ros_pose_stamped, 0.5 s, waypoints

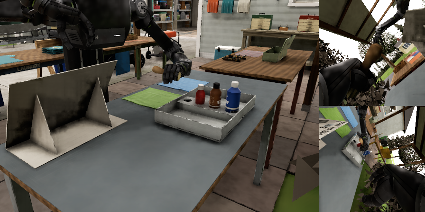R 437 -297 1170, 48 -2 -88, 19 98 8, 40, tips 12 13 104, 18 66 105, 3 66 105, -11 66 102, -23 68 92. L 443 43 991, 35 -75 -57, -17 54 -82, 0, tips 11 -43 100, 16 -40 102, 3 -45 103, -10 -45 100, -24 -50 91. Base. Camera 1071 -619 1260, -66 66 -37, 71 71 0
right_pose: {position: {x: 0.4367, y: -0.2970, z: 1.1697}, orientation: {x: 0.101, y: 0.964, z: 0.017, w: 0.246}}
right_gripper: {position: 0.0401}
right_thumb: {thumb_x: 0.0123, thumb_y: 0.0130, thumb_z: 0.1042}
right_index: {index_x: 0.0181, index_y: 0.0657, index_z: 0.1050}
right_middle: {middle_x: 0.0034, middle_y: 0.0657, middle_z: 0.1053}
right_ring: {ring_x: -0.0108, ring_y: 0.0661, ring_z: 0.1024}
right_little: {little_x: -0.0235, little_y: 0.0677, little_z: 0.0915}
left_pose: {position: {x: 0.4434, y: 0.0431, z: 0.9909}, orientation: {x: -0.158, y: 0.870, z: -0.451, w: 0.120}}
left_gripper: {position: 0.0000}
left_thumb: {thumb_x: 0.0105, thumb_y: -0.0432, thumb_z: 0.0998}
left_index: {index_x: 0.0164, index_y: -0.0401, index_z: 0.1024}
left_middle: {middle_x: 0.0031, middle_y: -0.0450, middle_z: 0.1030}
left_ring: {ring_x: -0.0101, ring_y: -0.0453, ring_z: 0.1004}
left_little: {little_x: -0.0239, little_y: -0.0498, little_z: 0.0911}
base: {forward: 0.0000, left: 0.0000, turn_left: 0.000}

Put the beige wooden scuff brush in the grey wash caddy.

right_pose: {position: {x: 0.4367, y: -0.2972, z: 1.1696}, orientation: {x: 0.101, y: 0.964, z: 0.016, w: 0.246}}
right_gripper: {position: 0.0403}
right_thumb: {thumb_x: 0.0125, thumb_y: 0.0127, thumb_z: 0.1042}
right_index: {index_x: 0.0181, index_y: 0.0659, index_z: 0.1050}
right_middle: {middle_x: 0.0034, middle_y: 0.0653, middle_z: 0.1052}
right_ring: {ring_x: -0.0108, ring_y: 0.0663, ring_z: 0.1024}
right_little: {little_x: -0.0234, little_y: 0.0679, little_z: 0.0915}
left_pose: {position: {x: 0.4219, y: 0.0708, z: 0.9888}, orientation: {x: -0.280, y: 0.804, z: -0.522, w: 0.053}}
left_thumb: {thumb_x: 0.0176, thumb_y: -0.0574, thumb_z: 0.0930}
left_index: {index_x: 0.0166, index_y: -0.0315, index_z: 0.0982}
left_middle: {middle_x: 0.0033, middle_y: -0.0421, middle_z: 0.1015}
left_ring: {ring_x: -0.0101, ring_y: -0.0452, ring_z: 0.1003}
left_little: {little_x: -0.0226, little_y: -0.0478, little_z: 0.0908}
base: {forward: 0.0000, left: 0.0000, turn_left: -0.001}
